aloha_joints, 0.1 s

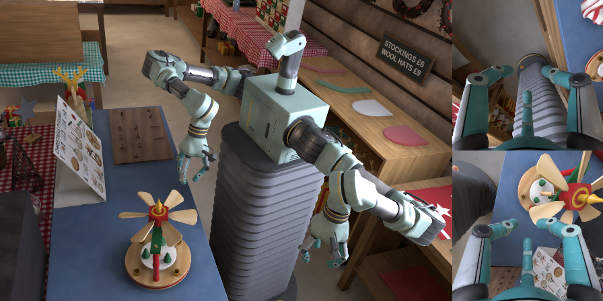R joints 108 9 -92 115 -118 96 -84, 406 63 292, 23 13 -96, 93 -33 17, 36, tips 0 -26 146, 22 13 146, -23 13 147. L joints 111 104 -81 127 -141 155 -46, 223 494 310, 1 -1 -100, 99 -11 1, 55, tips 0 36 147, 31 -18 147, -30 -18 147. Torso joints 458. Base. Camera 798 874 1066, -44 -68 -59, -87 48 10
[1.940, 1.810, -1.408, 2.222, -2.464, 2.711, -0.803, 0.39, 0.000, 0.036, 0.147, 0.031, -0.018, 0.147, -0.030, -0.018, 0.147, 1.877, 0.163, -1.600, 2.004, -2.058, 1.671, -1.460, 0.25, 0.000, -0.026, 0.146, 0.022, 0.013, 0.146, -0.023, 0.013, 0.147, 0.458, 0.000, 0.000, 0.000]

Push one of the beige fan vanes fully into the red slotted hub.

[1.939, 1.811, -1.409, 2.220, -2.465, 2.709, -0.805, 0.38, 0.000, 0.036, 0.146, 0.030, -0.018, 0.146, -0.030, -0.017, 0.146, 1.765, 0.243, -1.676, 2.246, -2.337, 1.611, -1.138, 0.25, 0.000, -0.025, 0.147, 0.023, 0.013, 0.146, -0.022, 0.013, 0.146, 0.458, 0.000, 0.000, 0.000]
